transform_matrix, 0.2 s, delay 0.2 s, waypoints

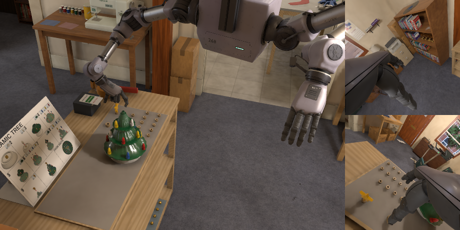R 164 -539 1005, -1 1 -100, -36 93 1, 96, tips 15 -12 123, 26 105 125, 5 103 126, -11 40 66, -27 38 60. L 488 386 1466, 0 0 -100, -100 0 0, 96, tips 15 12 123, 26 -105 124, 5 -106 125, -16 -106 122, -40 -102 103. Base. Camera 1349 475 2083, -70 -39 -60, -51 86 4
right matrix: -0.933 -0.360 -0.009 0.164 -0.360 0.933 0.008 -0.539 0.006 0.011 -1.000 1.005; gripper: 0.096; thumb: 0.015 -0.012 0.123; index: 0.026 0.105 0.125; middle: 0.005 0.103 0.126; ring: -0.011 0.040 0.066; little: -0.027 0.038 0.060
left matrix: -0.001 -1.000 0.001 0.488 -1.000 0.001 0.001 0.386 -0.001 -0.001 -1.000 1.466; gripper: 0.096; thumb: 0.015 0.012 0.123; index: 0.026 -0.105 0.124; middle: 0.005 -0.106 0.125; ring: -0.016 -0.106 0.122; little: -0.040 -0.102 0.103
base: 0.000 0.000 0.000

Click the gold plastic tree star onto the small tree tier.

right matrix: -0.929 -0.369 -0.008 0.147 -0.369 0.929 0.009 -0.550 0.004 0.012 -1.000 0.995; gripper: 0.081; thumb: 0.015 0.001 0.124; index: 0.025 0.095 0.125; middle: 0.005 0.092 0.125; little: -0.027 0.037 0.059
